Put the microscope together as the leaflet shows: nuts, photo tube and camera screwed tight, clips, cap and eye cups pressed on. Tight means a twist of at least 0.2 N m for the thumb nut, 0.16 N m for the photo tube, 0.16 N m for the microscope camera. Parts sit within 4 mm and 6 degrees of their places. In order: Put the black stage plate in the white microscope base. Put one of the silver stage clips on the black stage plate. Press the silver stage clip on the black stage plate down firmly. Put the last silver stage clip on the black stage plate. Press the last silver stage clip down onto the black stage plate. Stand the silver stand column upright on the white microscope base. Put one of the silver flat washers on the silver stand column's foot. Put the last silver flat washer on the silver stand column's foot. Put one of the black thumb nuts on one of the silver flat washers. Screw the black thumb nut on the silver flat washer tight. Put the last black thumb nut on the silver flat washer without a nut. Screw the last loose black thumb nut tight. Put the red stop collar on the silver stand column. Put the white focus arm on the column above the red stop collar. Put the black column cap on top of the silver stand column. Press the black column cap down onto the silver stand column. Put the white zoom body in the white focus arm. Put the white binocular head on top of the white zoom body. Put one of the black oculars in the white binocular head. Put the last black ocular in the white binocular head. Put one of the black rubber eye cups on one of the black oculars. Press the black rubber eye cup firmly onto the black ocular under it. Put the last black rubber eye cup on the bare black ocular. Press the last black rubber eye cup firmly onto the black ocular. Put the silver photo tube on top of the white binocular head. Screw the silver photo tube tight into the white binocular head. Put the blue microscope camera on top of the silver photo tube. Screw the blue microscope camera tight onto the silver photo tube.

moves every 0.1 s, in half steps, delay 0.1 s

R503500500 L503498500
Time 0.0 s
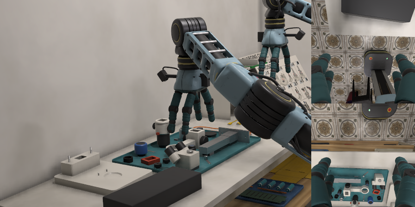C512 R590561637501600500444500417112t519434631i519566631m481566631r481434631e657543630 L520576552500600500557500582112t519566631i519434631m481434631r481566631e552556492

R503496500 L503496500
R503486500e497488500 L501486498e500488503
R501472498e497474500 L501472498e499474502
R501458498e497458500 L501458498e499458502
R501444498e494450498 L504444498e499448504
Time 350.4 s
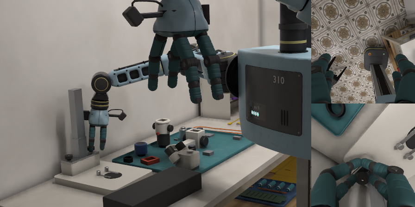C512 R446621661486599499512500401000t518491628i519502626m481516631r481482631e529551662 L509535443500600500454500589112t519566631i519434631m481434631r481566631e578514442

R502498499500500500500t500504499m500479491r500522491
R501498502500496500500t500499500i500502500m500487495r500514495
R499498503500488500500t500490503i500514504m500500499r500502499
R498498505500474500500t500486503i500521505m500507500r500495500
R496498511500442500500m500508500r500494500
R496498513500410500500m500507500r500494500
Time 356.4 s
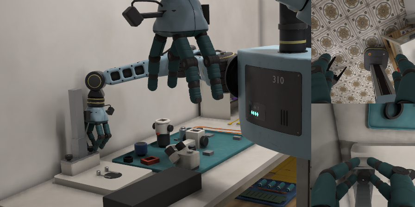C512 R444621665491599490583501444007t518489629i519512629m481519631r481482631e524552661 L509535443500600500454500589112t519566631i519434631m481434631r481566631e578514442

Rt500508496m500475489r500525489
Rt500504498i500493496m500478490r500523490
R501496497t500502499i500496498m500481492r500520492
Rt500501500i500497499m500482494r500518493
Rt500501500i500498499m500483494r500517493
Rt500501500i500498499m500484494r500517494
Ri500499499m500484494r500516494
Rt500500499i500499500m500485495r500515495
Rt500499500i500500501m500486495r500514495
Ri500501500m500487495r500513495
Rt500501500i500499499m500485494r500515494
R503496496498508501500i500498499m500484494r500516494
R504496496498518501500i500497499
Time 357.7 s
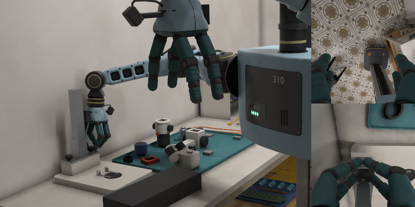C512 R444621665492599490583501444000t518492628i519507627m481518631r481482631e523552661 L509535443500600500454500589112t519566631i519434631m481434631r481566631e578514442

R507496492498544501500e513502507
R512496487498578501500i500498499e525502510
R513496482498608501500i500499499m500485494
R512496480498624501500i500499500m500485495r500515495
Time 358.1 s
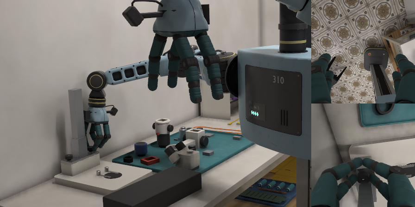C512 R445621664489599491569501428000t518492628i519506627m481518631r481482631e526552661 L509535443500600500454500589112t519566631i519434631m481434631r481566631e578514442

R512496483498608501500i500499500
R507496487498568501500i500499500m500487495
Ri500500499
R504498498499510498500t501500500i500500499m500487495r500514494
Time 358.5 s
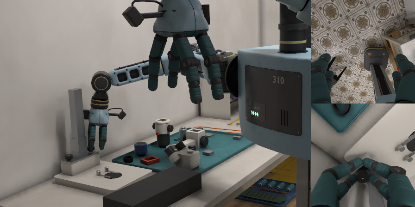C512 R445621661485599499516501401000t518492628i519507627m481518631r481481632e529551662 L509535443500600500454500589112t519566631i519434631m481434631r481566631e578514442

Rt500499500i500501500m500488496r500514495
Rt499500500i500499500m500487495
Rt500501500r500515494
Rt500497501i500503501m500492497r500510496
Rt500489502i500512503m500501499r500501498
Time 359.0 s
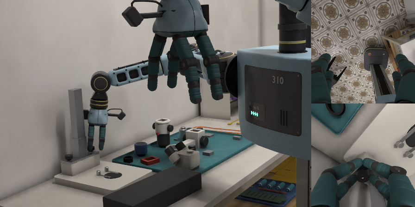C512 R445621661486599499511500401000t518492628i519507627m481517631r481481632e529551662 L509535443500600500454500589112t519566631i519434631m481434631r481566631e578514442

Rt500484503i500517504m500507500r500494500
Rt500487502i500515503m500507500r500494500
Rm500507501r500494500
Rt500497500m500503500r500497500
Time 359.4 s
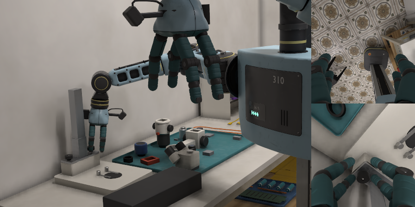C512 R446621661486599499511500401029t518477631i519522631m481523631r481476631e529551663 L510535443500600500454500589112t519566631i519434631m481434631r481566631e578514442

Rr500499500
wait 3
R503496501
R504490503
R509470509
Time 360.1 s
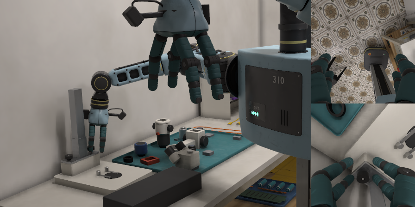C512 R446621661486599499512500401034t518475631i519525631m481525631r481474631e529551662 L509535443500600500454500589112t519566631i519434631m481434631r481566631e578514442

R513450513
R513454512
hold
hold
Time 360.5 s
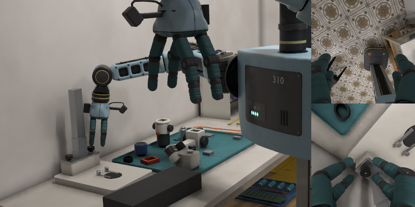C512 R447615663486599499511500401034t518475631i519525631m481525631r481474631e531550663 L509535443500600500454500589112t519566631i519434631m481434631r481566631e578514442

hold
R502498499
hold
R518496504500498500500t500488500i500512500m500511500r500489500
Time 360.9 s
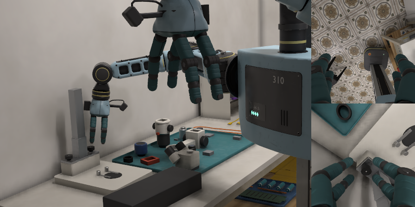C512 R447614663486599499512500401034t518475631i519525631m481525631r481474631e531550663 L509535443500600500454500589112t519566631i519434631m481434631r481566631e578514442

R544496512499492498500
R577502520500480496500t500491500e560498512
R610514528503466492500
R632528532503452487500
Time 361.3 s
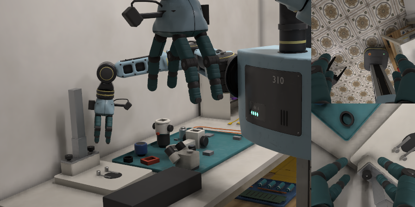C512 R453614665487599498516500401055t518464631i519535631m481534631r481465631e536550664 L509535443500600500454500589112t519566631i519434631m481434631r481566631e578514442

R645538535505442484500
R647546534505440484500
R640550533506444486500
R622550528505456488500e573496490
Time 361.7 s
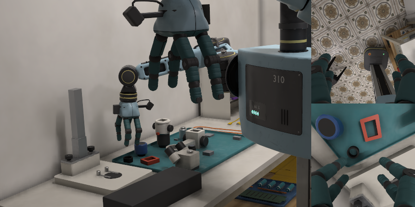C512 R475619670495600499544501410057t518464631i519536631m481536631r481464631e553547665 L510535443500600500454500589112t519566631i519434631m481434631r481566631e578514442

R594548522503472492500
R563536513502486495500
R533522508
hold
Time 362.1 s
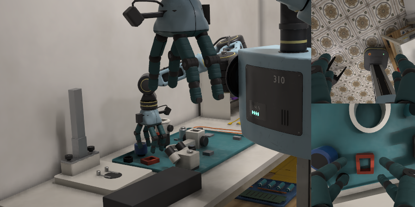C512 R492628674500600500561501421057t518464631i519536631m481536631r481464631e564547663 L510535443500600500454500589112t519566631i519434631m481434631r481566631e578514442

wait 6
R503500501
hold
hold
R502498499
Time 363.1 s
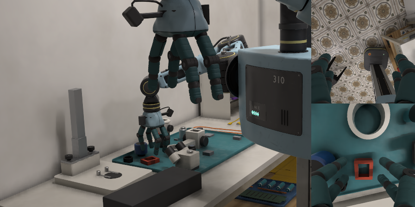C512 R494629675500600501562500421057t518464631i519536631m481536631r481464631e564547663 L509535443500600500454500589112t519566631i519434631m481434631r481566631e578514442

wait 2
R503520496
R504540496498498501500
R504550496
R504542498
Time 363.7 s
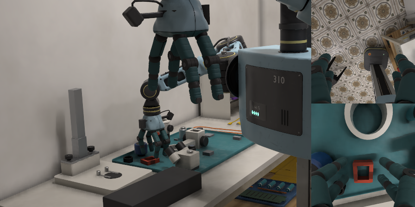C512 R494633675500600500562500422057t518464631i519536631m481536631r481464631e564547663 L509535443500600500454500589112t519566631i519434631m481434631r481566631e578514442

R504526500
hold
R504502498
hold
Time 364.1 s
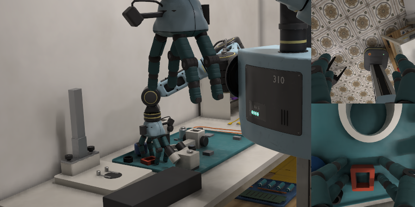C512 R494637675500600500562500422057t518464631i519536631m481536631r481464631e562549664 L509535443500600500454500589112t519566631i519434631m481434631r481566631e578514442

hold
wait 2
Rt500511500i500489500m500490500r500511500
Rt500511498i500484497m500484497r500516497
Rt500522494i500467490m500467490r500533490
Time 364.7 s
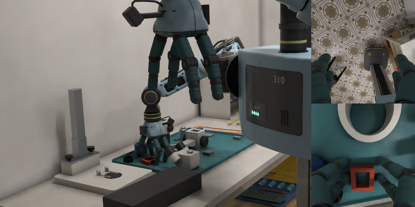C512 R494637674500600500562500422048t519468631i519532631m481532631r481468631e562549664 L509535443500600500454500589112t519566631i519434631m481434631r481566631e578514442

R502500499500500500500t500529488i500458479m500457479r500543479
Rt500520492i500471486m500462483r500537483
Rt500488506i500519508m500499501r500501501
Rt500485507r500502501
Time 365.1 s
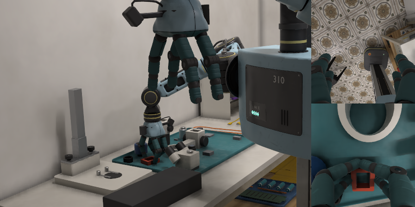C512 R494638674500600500562500422000t519490624i519501621m481526630r481473630e562549664 L509535443500600500454500589112t519566631i519434631m481434631r481566631e578514442

Rt500486505m500498501
hold
R503500501m500495500r500504500
Rr500505500
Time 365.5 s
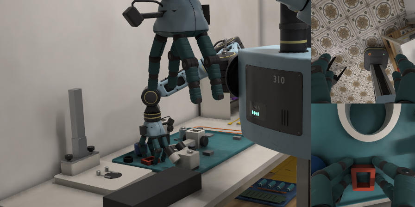C512 R494637674500600500562500422034t519475631i519525631m481529632r481472632e562549664 L509535443500600500454500589112t519566631i519434631m481434631r481566631e578514442

Rm500494500
R503498501r500506500
R503486501m500493499r500506499
R503472501
R502460499m500492498r500507498
R502456499
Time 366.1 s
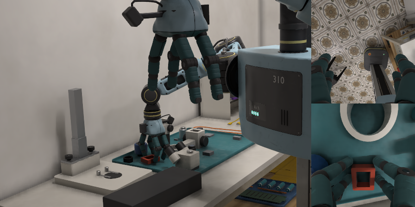C512 R494635674500600500562500422035t519474631i519525631m481528632r481472632e563548664 L509535443500600500454500589112t519566631i519434631m481434631r481566631e578514442

R502468499m500492498r500508498
Rm500491498
Rr500509498
hold
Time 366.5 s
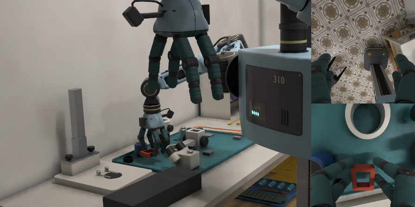C512 R494630674500600500562500422035t519474631i519525631m481528632r481472632e564546663 L509535443500600500454500589112t519566631i519434631m481434631r481566631e578514442

Rm500490498r500510498
Rm500490497r500510497
R503482501r500511497
R503456501m500489497e512496496
R500420500r500511497e517486494
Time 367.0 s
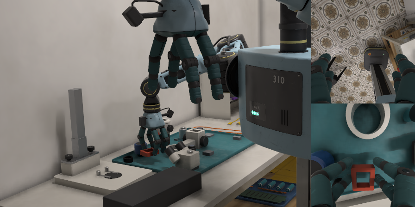C512 R494629675500600500562500422035t519474631i519525631m481528631r481472631e564546663 L509535443500600500454500589112t519566631i519434631m481434631r481566631e578514442

R499388498m500488497r500512497e521480492
R486366494e506474495
R463358485500498500500e480476501
R438358475500492500500m500487497r500513497
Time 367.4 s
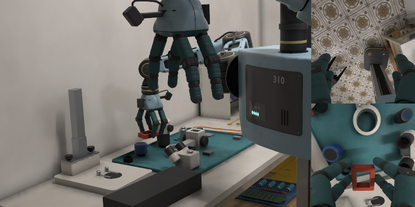C512 R493611674500600500562500422035t519474631i519525631m481528631r481472631e567543662 L510535443500600500454500589112t519566631i519434631m481434631r481566631e578514442

R421362468499482498500
R413364465499474498500
R410364467499466498500m500486497r500514497
R407368466500466500500m500486496e389478497
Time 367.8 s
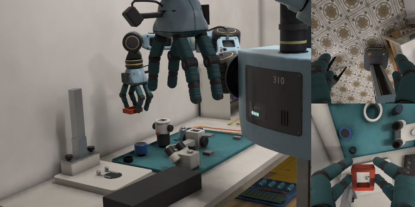C512 R480588670501600501570500428035t519474631i519525631m481528631r481473631e557540663 L509535443500600500454500589112t519566631i519434631m481434631r481566631e578514442

R401374463500468500500m500485496e380460484
R393388455500476500500r500515496e375448469
R383406449e370452456
R381428446m500485496r500516496e368468447
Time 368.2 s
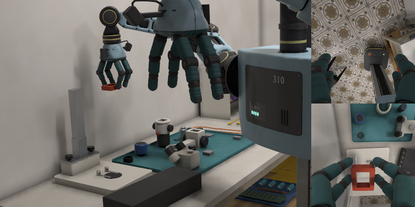C512 R463567664502600501581499441035t519474631i519525631m481527631r481472631e538534662 L510535443500600500454500589112t519566631i519434631m481434631r481566631e578514442

R386452452m500484496e380472439
R397474460e400460430
R415492469r500517496e423458431
R435502472m500483496
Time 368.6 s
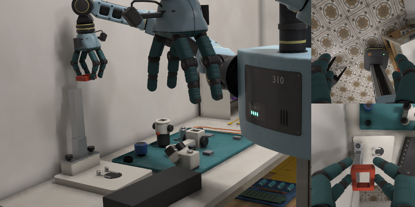C512 R444559657503600501582498442035t519474631i519525631m481527631r481472631e518527652 L509535443500600500454500589112t519566631i519434631m481434631r481566631e578514442

R462504481
Rr500518495
Rm500482495
hold
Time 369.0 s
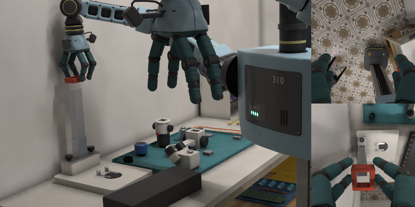C512 R437559654502600501582499442035t519474631i519525631m481527631r481473631e510523645 L509535443500600500454500589112t519566631i519434631m481434631r481566631e578514442

Rr500519495
hold
R501506497499498503500m500481495
R498516496500498504500
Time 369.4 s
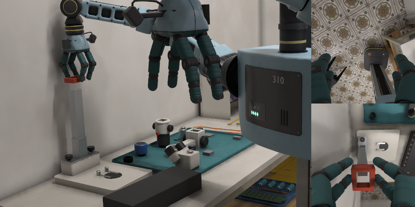C512 R437559654501600501582499442035t519474631i519525631m481527631r481473631e510523645 L509535443500600500454500589112t519566631i519434631m481434631r481566631e578514442

R496524497r500520495
R497526499m500480494r500520494
R499520498
Rr500521494
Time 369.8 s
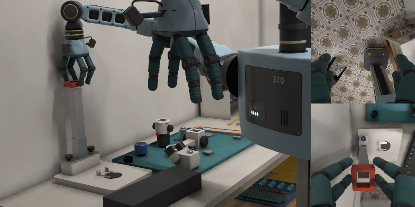C512 R436563654500600501582501443035t519474631i519525631m481527631r481473631e511525646 L509535443500600500454500589112t519566631i519434631m481434631r481566631e578514442

R504502498m500479494
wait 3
Rm500478493r500522493
hold
R506498499
Rm500477493r500523493
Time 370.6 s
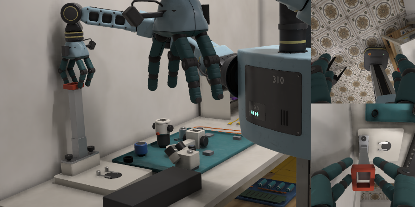C512 R436564654499600501582501443035t519474631i519525631m481527631r481473631e511526647 L509535443500600500454500589112t519566631i519434631m481434631r481566631e578514442

hold
hold
R504502500499498498500
R506504499498498496500r500524492
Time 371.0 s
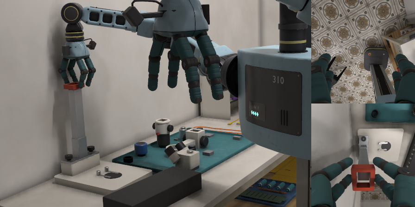C512 R436564654499600501582501443035t519474631i519525631m481527631r481473631e511526647 L509535443500600500454500589112t519566631i519434631m481434631r481566631e578514442

R506508499m500476493
R505510497
R504510498m500476492
R504510498m500475492
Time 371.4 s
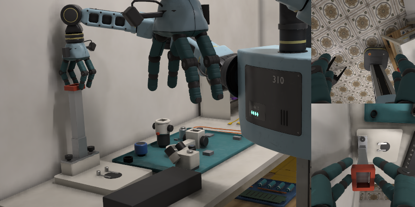C512 R437566654501600500583499444035t519474631i519525631m481527631r481473631e511526647 L509535443500600500454500589112t519566631i519434631m481434631r481566631e578514442

R504510498r500525492
hold
Rr500525491
Rr500526491
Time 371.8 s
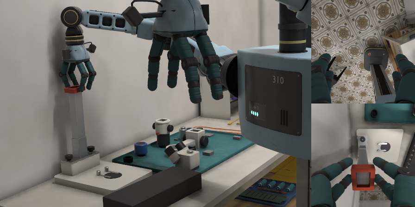C512 R436567654501600500583499444035t519474631i519525631m481527631r481473631e511527648 L509535443500600500454500589112t519566631i519434631m481434631r481566631e578514442

hold
Rm500474492
R504506498498500501500m500474491
R504518498496500502500
R505534502487500509500r500527491
R507548505474500520500r500527490e537554546
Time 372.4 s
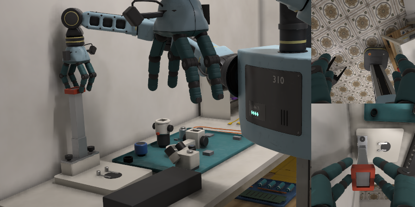C512 R437569654500600499582499443035t519474631i519525631m481527631r481473631e511528648 L509535443500600500454500589112t519566631i519434631m481434631r481566631e578514442

R508558503459500530500m500473491e556552553
R508566503448498535500r500528490e568534546
R508572503445500537500m500473490
R508574503446502536500
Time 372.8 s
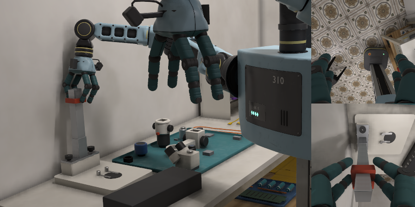C512 R437579654484596476583500444035t519474631i519525631m481527631r481473631e519535656 L510535443500600500454500589112t519566631i519434631m481434631r481566631e578514442

R505574502456502529500
R504572500m500473490r500529489
R504572500m500472490e506528508
R504574498497500504500
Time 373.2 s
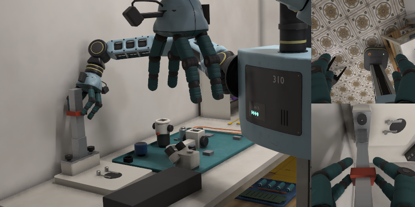C512 R437591654470584455583499444035t519474631i519525631m481527631r481473631e527539660 L510535443500600500454500589112t519566631i519434631m481434631r481566631e578514442

R503574496
R503568496
R504556498m500472489r500530488
R504542498502500499500
